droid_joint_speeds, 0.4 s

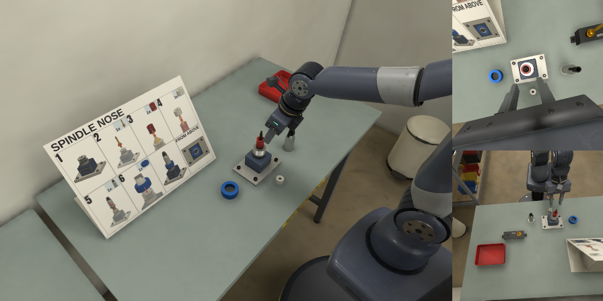R joints -13 12 97 0 53 0, 473 94 172, 30 7 -95, 22 -98 0, 40. Torso joints 455. Base. Camera 66 616 800, 52 -44 -73, -65 -76 0

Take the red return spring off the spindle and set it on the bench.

[0.01, 0.28, -0.04, 0.00, -0.23, -0.01, 0.64, 0.000, 0.000, 0.000, 0.000]
